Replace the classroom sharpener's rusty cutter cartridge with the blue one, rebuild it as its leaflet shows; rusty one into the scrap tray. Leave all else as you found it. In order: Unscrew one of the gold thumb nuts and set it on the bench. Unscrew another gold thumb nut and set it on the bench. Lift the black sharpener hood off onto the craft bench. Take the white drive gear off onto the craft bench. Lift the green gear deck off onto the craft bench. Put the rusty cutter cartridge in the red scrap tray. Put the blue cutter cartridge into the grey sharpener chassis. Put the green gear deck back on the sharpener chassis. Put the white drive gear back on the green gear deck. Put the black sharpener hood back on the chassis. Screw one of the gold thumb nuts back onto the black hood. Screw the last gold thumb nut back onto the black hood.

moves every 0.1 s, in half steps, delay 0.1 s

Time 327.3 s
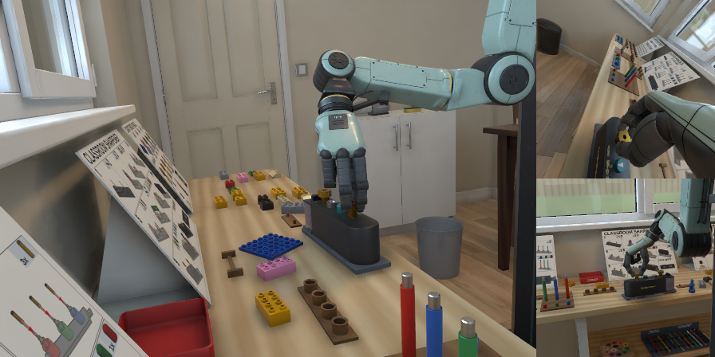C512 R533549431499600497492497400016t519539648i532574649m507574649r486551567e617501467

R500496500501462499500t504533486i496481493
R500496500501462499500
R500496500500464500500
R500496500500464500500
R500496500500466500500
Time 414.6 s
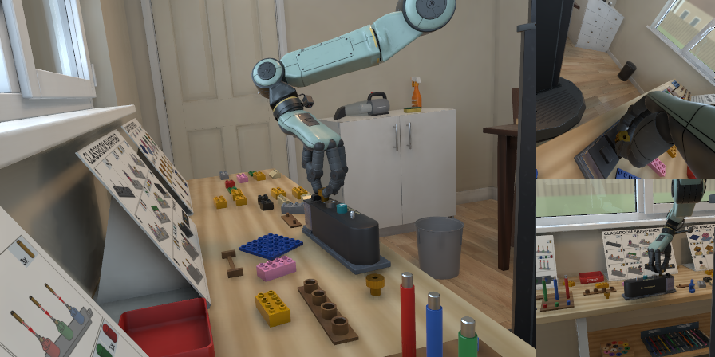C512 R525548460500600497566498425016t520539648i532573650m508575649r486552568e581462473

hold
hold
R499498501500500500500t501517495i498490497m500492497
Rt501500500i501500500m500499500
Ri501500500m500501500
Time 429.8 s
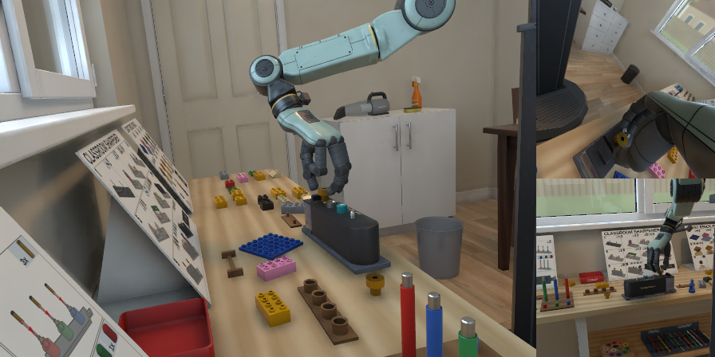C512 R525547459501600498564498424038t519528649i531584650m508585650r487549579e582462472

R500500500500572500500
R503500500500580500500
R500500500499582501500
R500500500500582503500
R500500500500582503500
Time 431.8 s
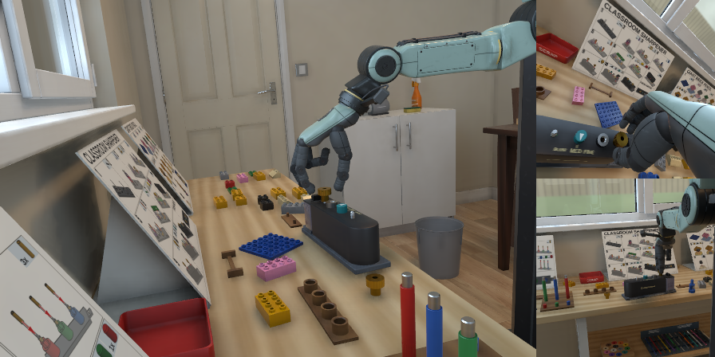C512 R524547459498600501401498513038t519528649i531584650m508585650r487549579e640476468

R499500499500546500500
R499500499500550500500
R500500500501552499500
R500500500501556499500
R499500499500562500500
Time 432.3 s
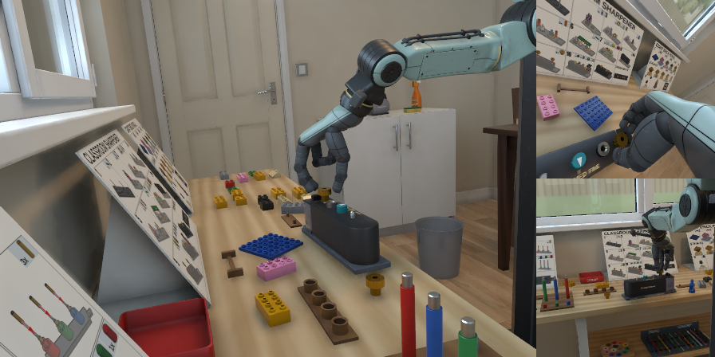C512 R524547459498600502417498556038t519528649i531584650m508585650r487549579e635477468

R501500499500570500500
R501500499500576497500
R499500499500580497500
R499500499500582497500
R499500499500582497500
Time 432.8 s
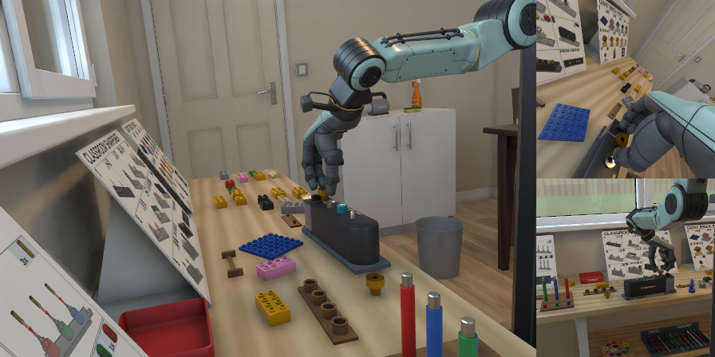C512 R524547460499600503474497596038t519528649i531584650m508585650r487549579e618475462

R500500500500580497500
R500500500499582496500
R500500500497582497500
R499500499497574497500
R500500500499558496500
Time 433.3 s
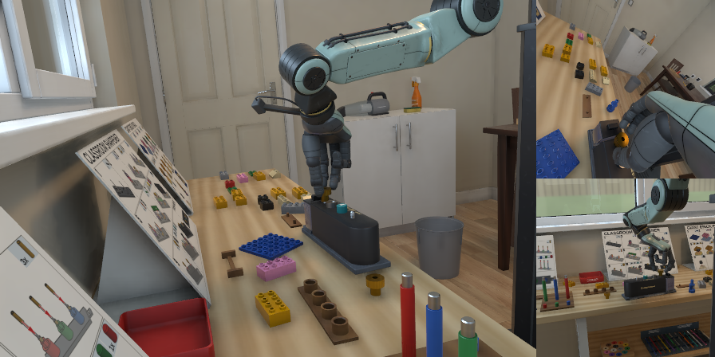C512 R524547460500600502548498588038t519528649i531584650m508585650r487549579e595468455

R500500500499538496500
R499506499499516499500
R499510499
hold
hold
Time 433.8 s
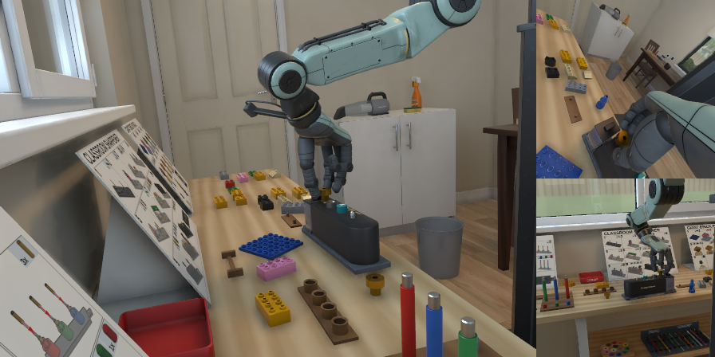C512 R524548460502600502567497574038t519528649i531584650m508585650r487549579e585463454

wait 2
Rt500503500i500498500m500497500
Rt500505500i500496500m500495500
Ri500496500m500495500
Rt500504500i500496500m500495500
Rt500504500i500496500m500495500
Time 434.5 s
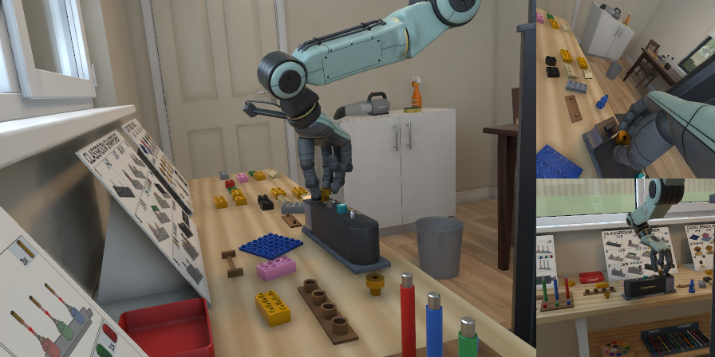C512 R524548460502600501567497574029t519532649i531580650m508579650r487549579e585463454

Rt500504500i500496500m500495500
Rt500504500i500496500m500500499
Rt500499500i500496500
Rt500501500i500501500m500498499
Rt501513496i499495498m500492498r500500499
Rt503527491i498488496m499486495r500500497
Rt503529489i498486495m499485494r500500496
Rt502525492i498488497m500487495
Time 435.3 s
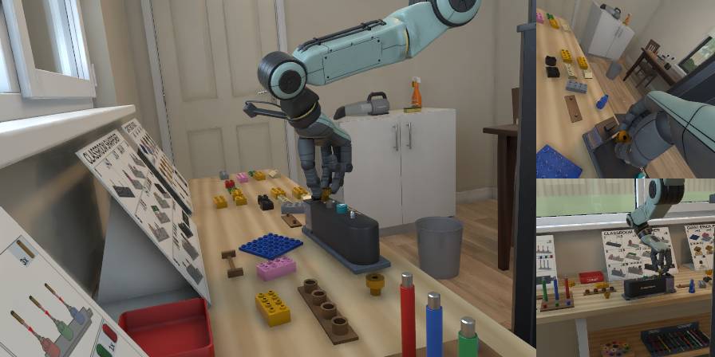C512 R524548460502600501567497574019t520538648i530575649m508576650r487549578e585463454

R500498500500496500500t502525491i498488496m500487494r500500497
R500498500500484500500t502526491m500486494r500500497
R500498500500468500500t502527490i498487496r500500497
R501498499500454500500r500501497
R501498499500446500500t502528490m499485494r500501497
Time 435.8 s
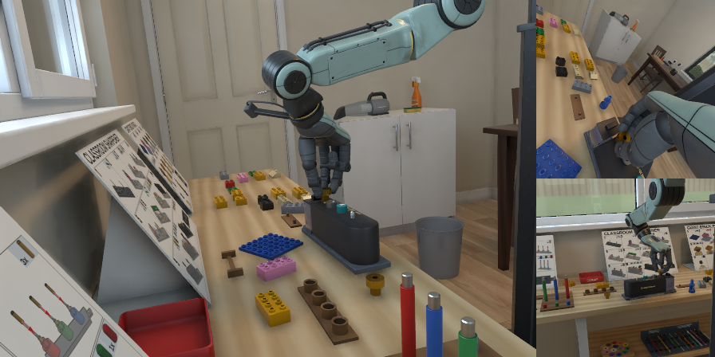C512 R524548460503600502557497582018t520538648i530574649m508576650r487549572e588465454

R501498499499442501500t502530488i498486495m499484493r500501497
R501498499500442503500t503534486i498484494m499482492
R501498499501442501500r500501498
R501498499500442500500r500502499
R501498501499442501500
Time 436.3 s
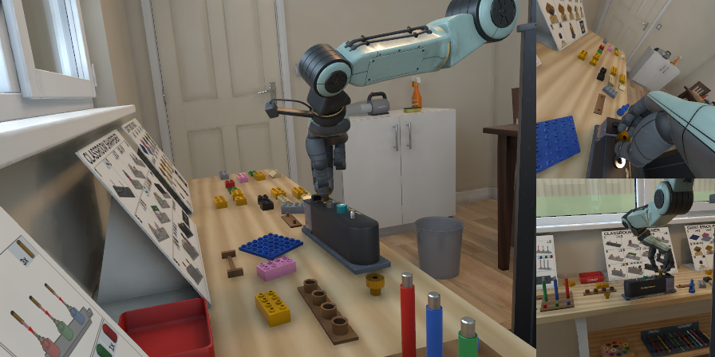C512 R524548459502600503507497600017t520538648i531574650m508576650r487550568e604472457

R501498501500442503500
R503498500500442503500
R501498501499442501500
R501498501500442500500
R501498501501442501500
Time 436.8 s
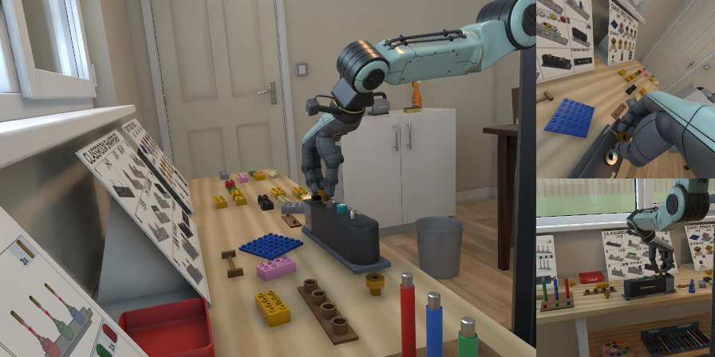C512 R524548459500600502453498588017t520538648i531574649m508575650r487552568e621476463

R501498501499442501500
R501496501499442501500
R501496501499444501500
R501496501499446501500
R501496501499448501500
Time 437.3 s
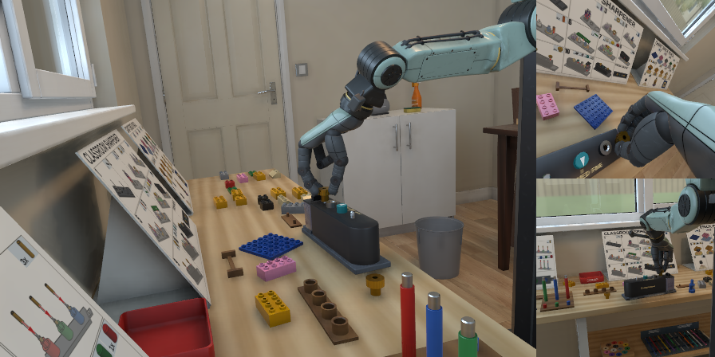C512 R524548459499600503413498550017t520538648i531574649m508575650r487552568e635477468

R500496503499452501500
R500496503499456501500
R500496503499458501500
R500496503499458501500
R499496501497458500500
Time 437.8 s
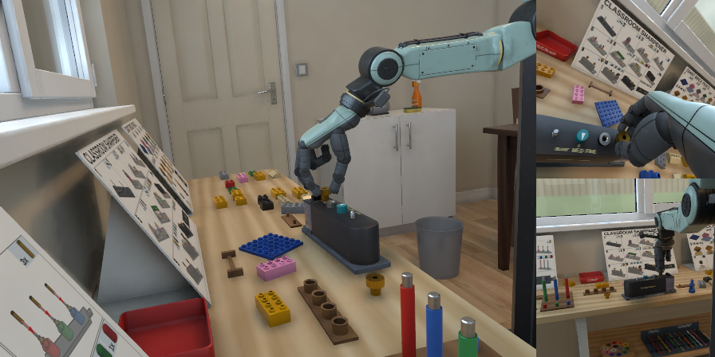C512 R524548459498600502400498506017t520538648i531574649m508575649r487552568e640476468

R499496501497458500500
R500496503499456501500
R499496501500454500500
R499496501499454499500
R499496501499450499500
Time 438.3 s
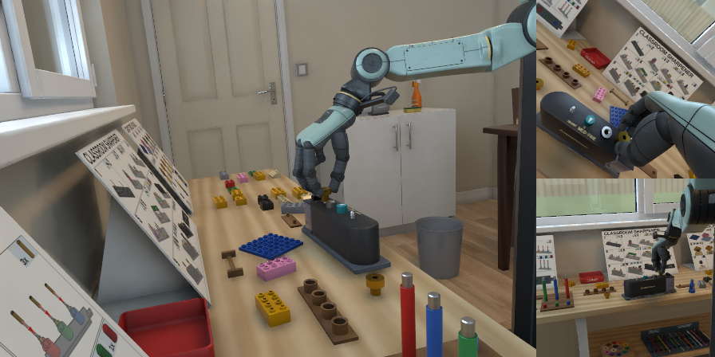C512 R524548459497600501406498465017t520538648i531574649m508575649r487552568e637477467

R499496501499444499500
R499496501499442499500
R499494501499442499500
R499494501499442499500
R497494503499442499500
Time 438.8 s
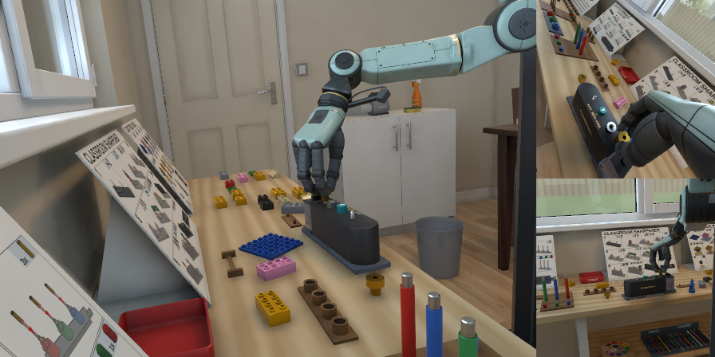C512 R525548459497600500437498423017t520539648i531574649m508575650r487552568e625476469

R497494503499442499500
R499494501499442499500m499482491
R499494501500442497500
R497494503500442497500
R497494503500442497500
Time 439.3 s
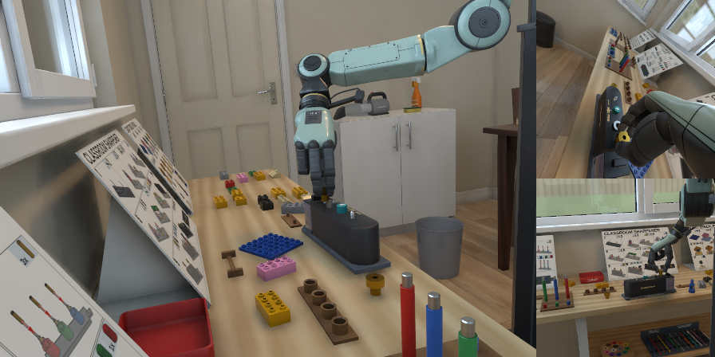C512 R525548459498600498487498401017t520539648i531574649m508575649r487552568e607473473

R497494500500442497500
R497492500499442499500
R497492500499442499500
R497494500500442497500
R497492500501444499500
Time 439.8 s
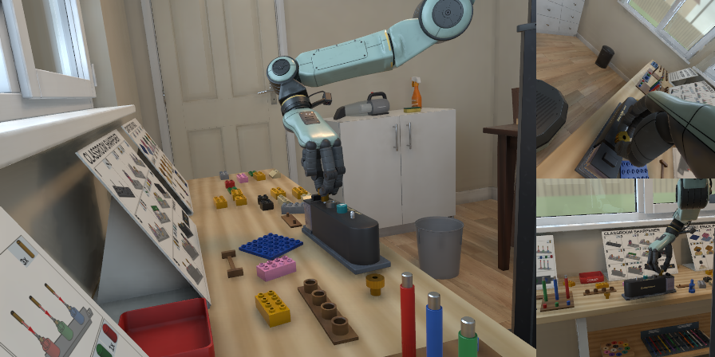C512 R525548459499600497542498409017t520539648i531574649m508575649r487552568e590466474

R497492500501454499500
R499492501501468499500
R499492501500484500500
hold
hold
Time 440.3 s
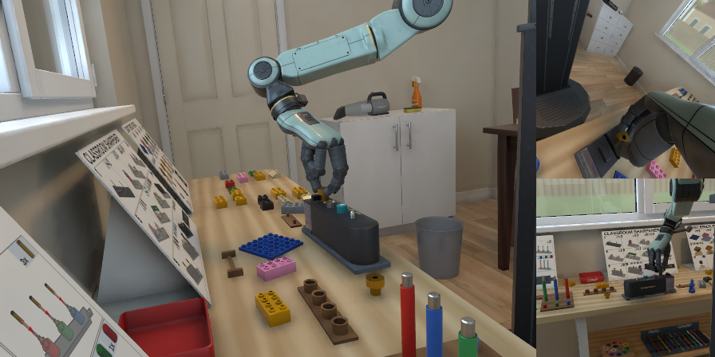C512 R525548460501600498571498430017t520539648i531574650m508575649r487552568e580461472

R499494501t502525491i498488496m499486494
R499496501t501509498i499496499m500495498
Rt500499500i500501500m501500500
Rm500501500
R500498500
R500500500t500499499i499500499m500500499
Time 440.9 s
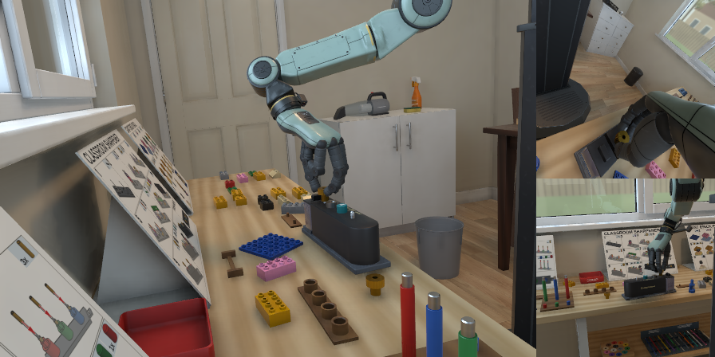C512 R524547460501600498571498430021t520537648i532577650m508578650r487552568e580461472

Rt500497500i499502500m500502499
Rt500492500i499507500m500506499r500499503
Rt500492501i499509500m500509500r500499506
Ri500506500m500506501r500499506
R501498499i500501500m500501500r500499506
R503494497m500499500r500498505
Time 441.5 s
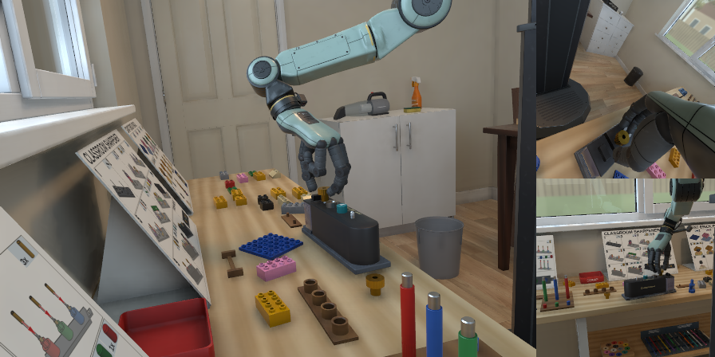C512 R524547460501600498571498430039t520528649i531586650m508586650r487550574e580461472

R503492497500506500500r500498504
R501494499500522500500r500499503
R500498500499542499500
R501502501499562499500
R500500500500576500500
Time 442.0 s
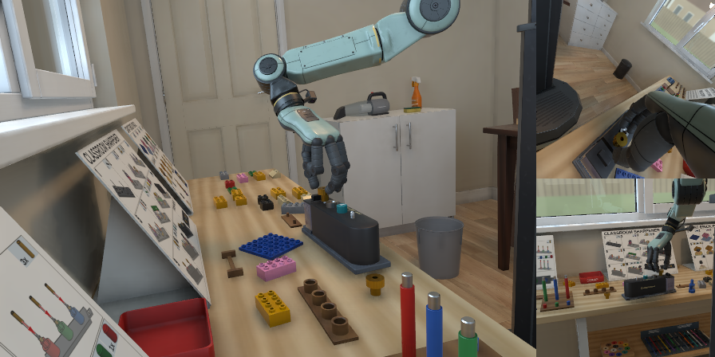C512 R524546459501600497553497415038t520528649i531584650m508585650r487548580e584464473

R503500500500580500500
R503500500500582503500
R501500499500582503500
R500500500499582501500
R500502500500582500500
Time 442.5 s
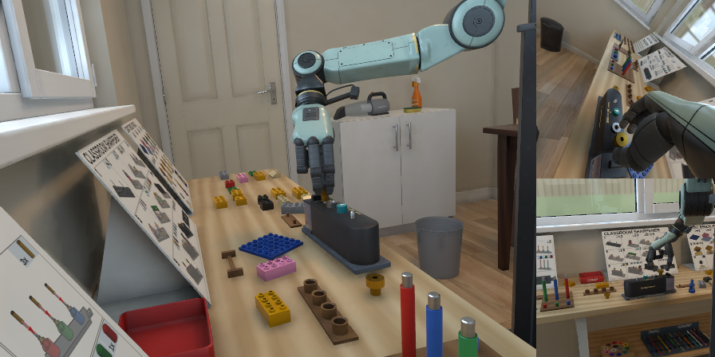C512 R524546459499600498479498402038t520528649i531584650m508585650r487548580e606473473

R500502500501578501500
R501500499500572503500
R501500499500568503500
R500500500501562501500
R500500500501556501500
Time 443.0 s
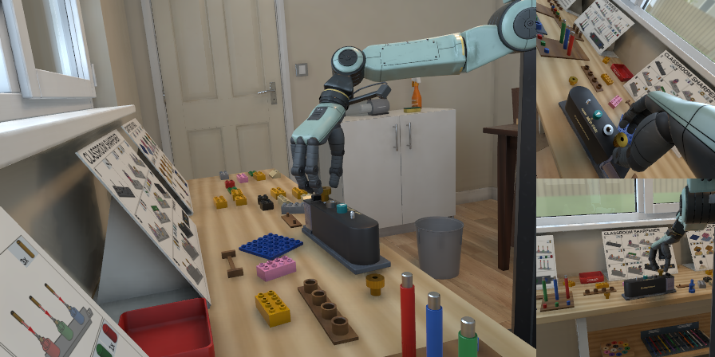C512 R524546459499600498421498439038t520528649i531584650m508585650r487548580e628476469

R500500500501550501500
R500500500501548501500
R500500500501546501500
R500500497501544501500
R501502499501542501500
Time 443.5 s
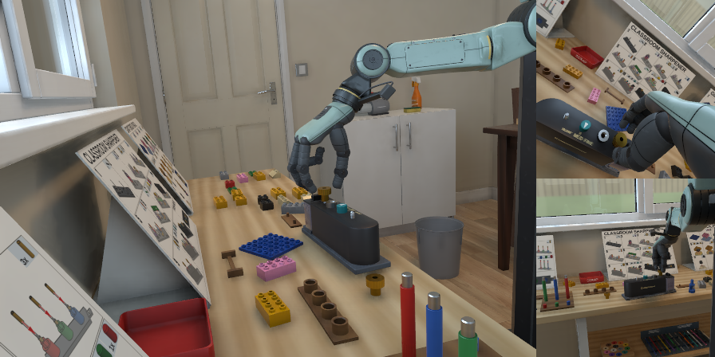C512 R524546459498600500402498482038t520528649i531584650m508585650r487548580e638476467

R500500500501542501500
R500500500500544500500
R500500500500544500500
R499500499501544501500
R499500499501548501500
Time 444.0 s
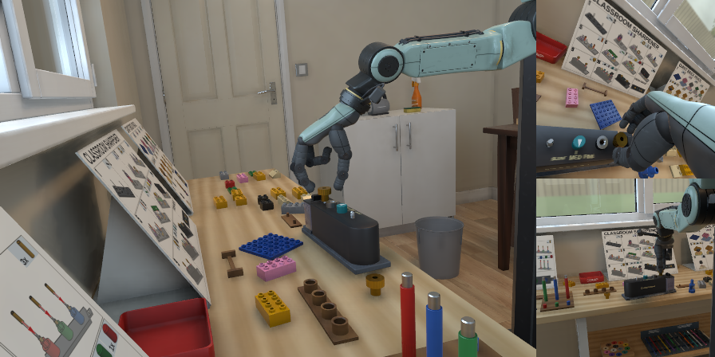C512 R524546459498600501403498523038t520528649i531584650m508585650r487548580e639476468

R499500499500550500500
R499500499500552497500
R500500500500558497500
R499500499500566500500
R499500499501572499500
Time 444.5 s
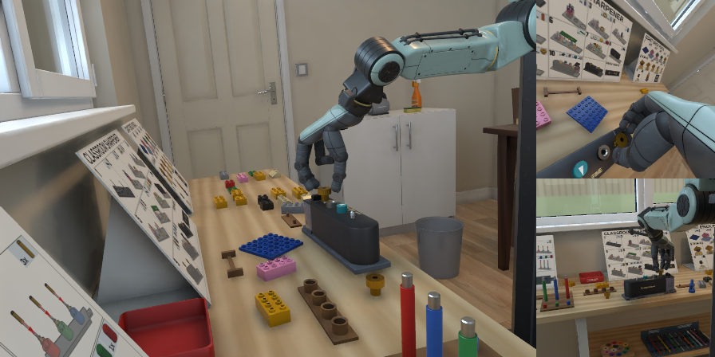C512 R524546459498600502427497569038t520528649i531584650m508585650r487548580e632477467

R500500500500576497500
R500500500500580497500
R500500500500582497500
R499500499500582497500
R499500499500580497500
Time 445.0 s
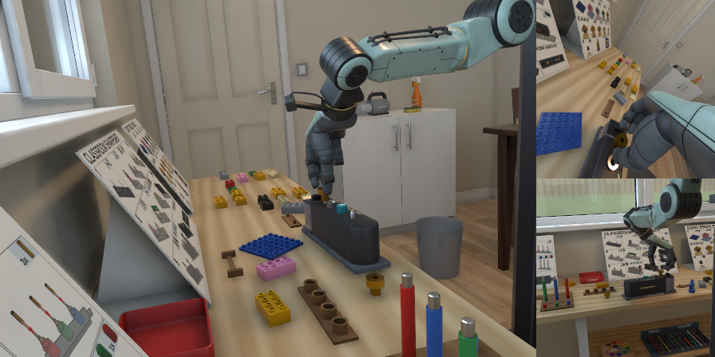C512 R524546460499600503494497600038t520528649i531584650m508585650r487548580e612474459

R500500500499582499500
R500500500497582497500
R500500500497570497500
R500500500497552497500
R500504500497530497500
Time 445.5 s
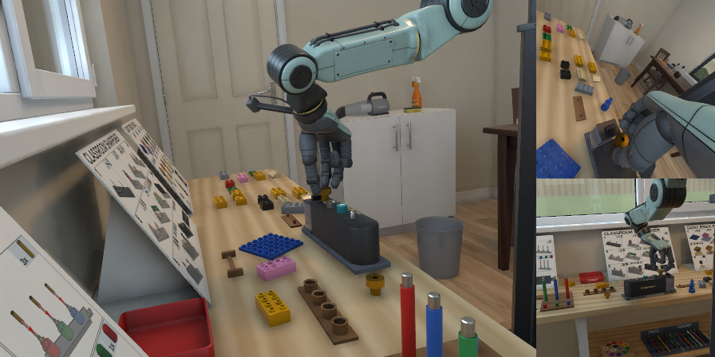C512 R524546460501600502560498580038t520528649i531584650m508585650r487548580e590466455

R499510496
R500510497499502499500
R499504499
R497500500500500500500
hold
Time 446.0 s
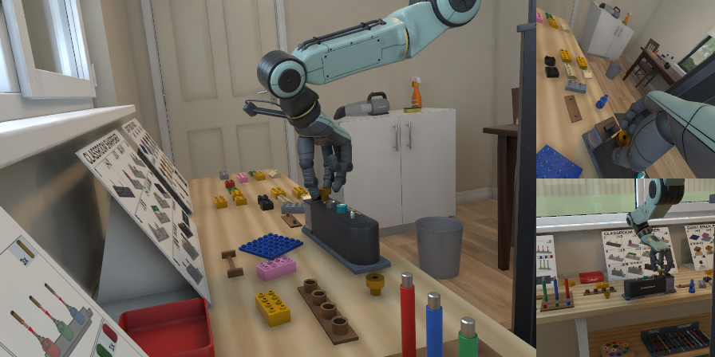C512 R524548459502600501567498574038t520528649i531584650m508585650r487548580e585463454

Rt500501500
Rt500505500i500497500m500496500
Rt500505500i500496500
Rt500505500i500496500m500496500
Rt500505500i500496500m500496500
Rt500504500i500496500m500496500
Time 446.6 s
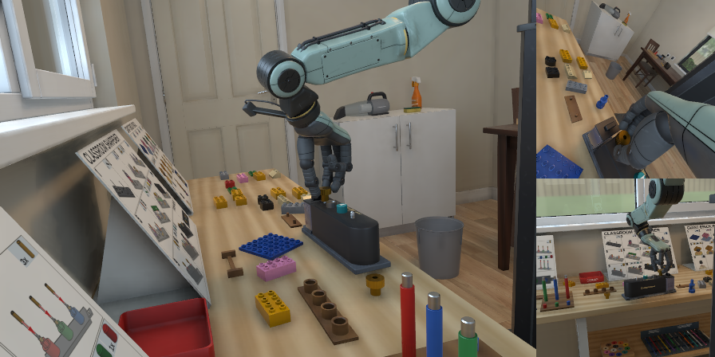C512 R524548460502600501567498574029t520533649i531581650m508581650r487548580e584463454

Rt500504500i500496500m500496500
Rt500504500i500496500m500495500
Rt499500500i500498500m500501500
Rt500510497i499496499m500496498r500500499
Rt502524491i498490496m499489495r500500496
Rt504536485i498483494m499483493
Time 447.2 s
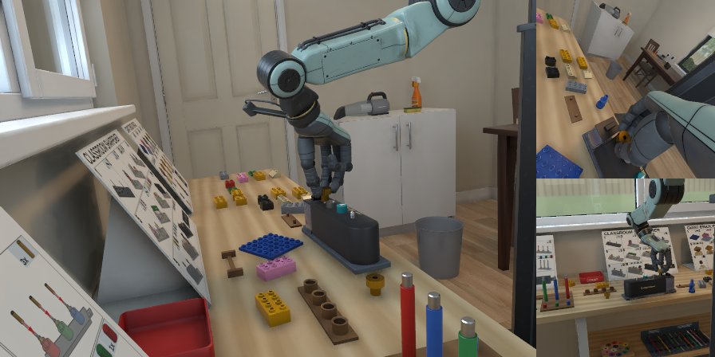C512 R524548460502600501567498574020t520538649i531576650m508577650r487548579e584463454

Rt504535485i498483494m499483493r500500496
Rm499483492r500500497
R501500501500492500500r500500497
R501500501500478500500m500483493r500501497
R503498500500464500500r500501497
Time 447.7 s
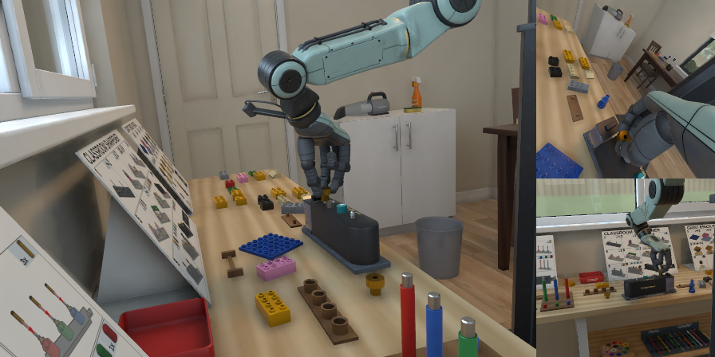C512 R523548459502600501564498577016t520540648i531574649m507576649r487549573e585463454

R503498500500450500500
R503498500500442500500r500501497
R501498501501442501500
R501498501501442501500
R501498501500442500500r500502498
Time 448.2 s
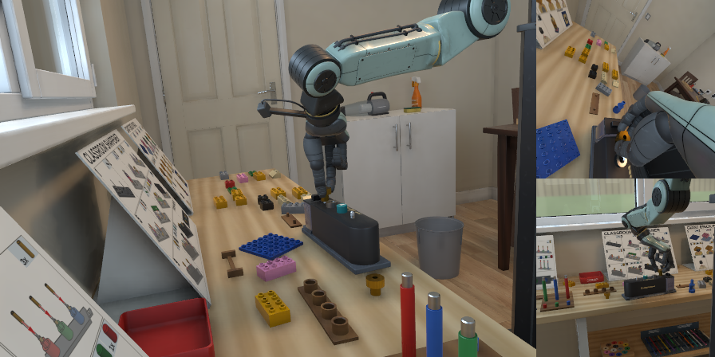C512 R524548459502600502520497598016t521539648i531574649m508576649r487550569e598469455

R501498501499442501500
R501498501500442503500
R501498501500442503500
R501498501501442501500
R500498503501440501500
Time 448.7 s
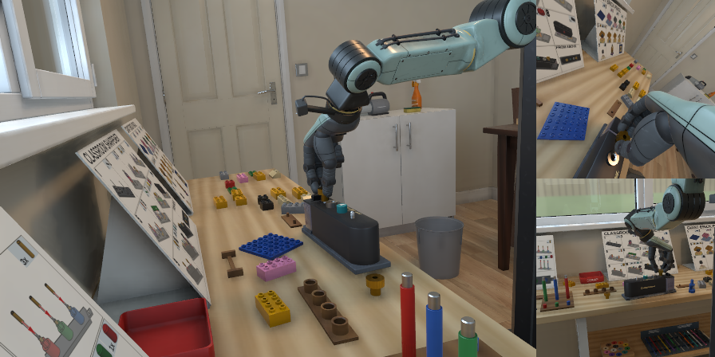C512 R524548459500600502465498594016t521539648i531574649m508575649r487552567e616475461

R500498503499440501500
R500498503499442501500
R500498503499442501500
R500496503499442501500
R500496503500442503500
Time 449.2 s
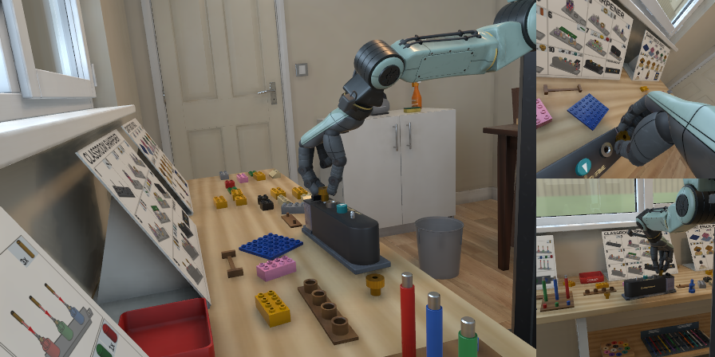C512 R524548459500600502421498561016t522539648i531574649m508575649r487552567e631477467

R499496501500444503500
R499496501499448501500
R499496501499452501500t501534485
R499496501499456501500
R499496501499456501500
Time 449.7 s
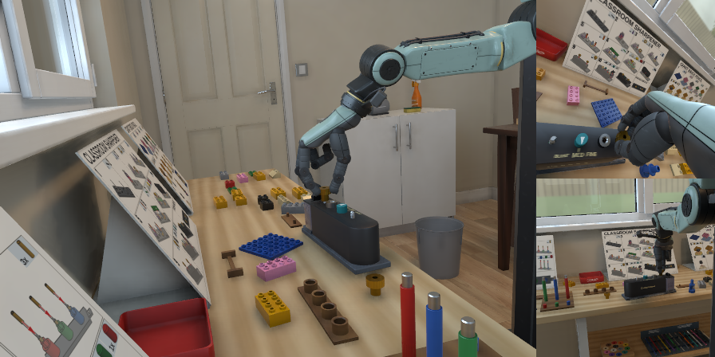C512 R524548459498600502401498515016t521540648i531574649m508575649r487552567e639476468

R499498501499456501500
R499498501499458501500
R499500501499458501500
R499500501500456500500
R499498501500454500500
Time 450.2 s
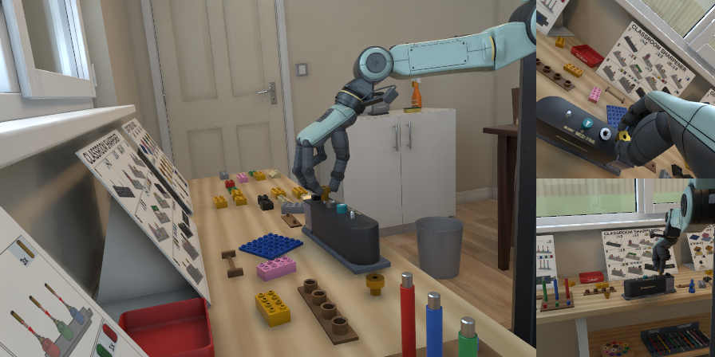C512 R525547459497600500403498474016t521540648i532574649m508576649r487552567e639476467

R499498501499452499500
R499500501499448499500
R499500501500444500500
R499500501499442499500t501533486i496483494
R497498500499442499500
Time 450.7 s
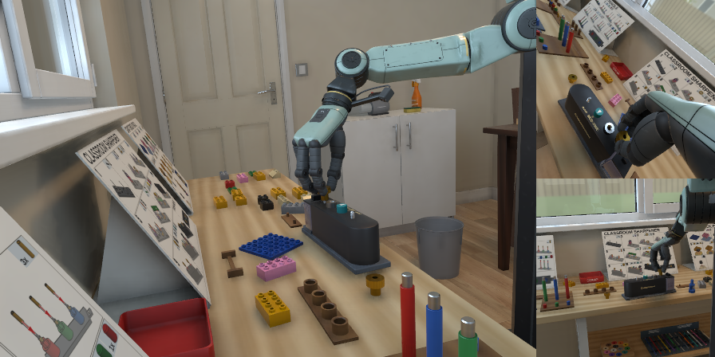C512 R525547459497600500427498431016t521540648i531574649m508576649r487552567e629476468

R497498500499442499500
R497498500499442499500
R499498501500442497500
R499498501501440499500
R497498500501442499500
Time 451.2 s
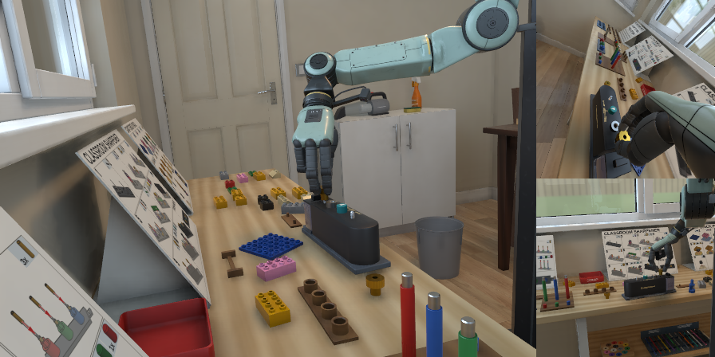C512 R525547459498600498475497403016t521540648i530575649m508576650r487552567e613474472

R497498500500442497500
R499498501500442497500
R499498499500442497500
R499498499501442499500
R499498499501442499500
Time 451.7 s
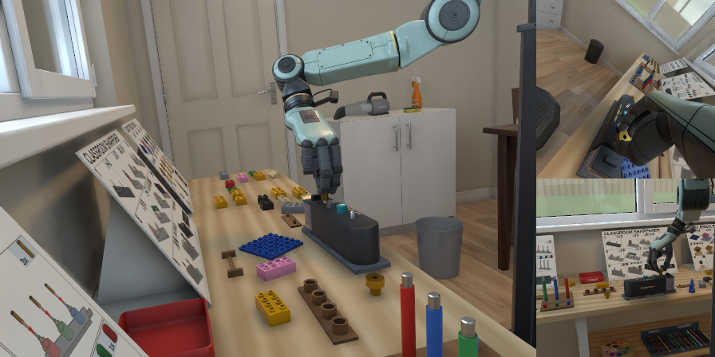C512 R524547459499600497530498405016t521540648i530575649m508576650r487552567e595469474

R499498499501442499500t500533486
R500498500501448499500
R500496500500458497500
R500496500500472497500
R500498500501488499500
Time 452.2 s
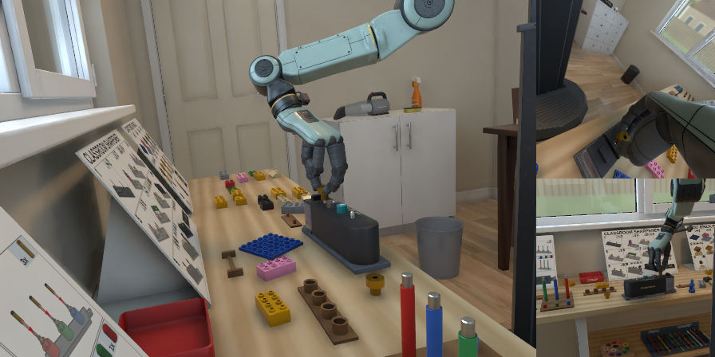C512 R524547460501600497570497428016t519540648i530575649m508576650r487552567e581462472

hold
hold
R500496500
R500492500
R500488500
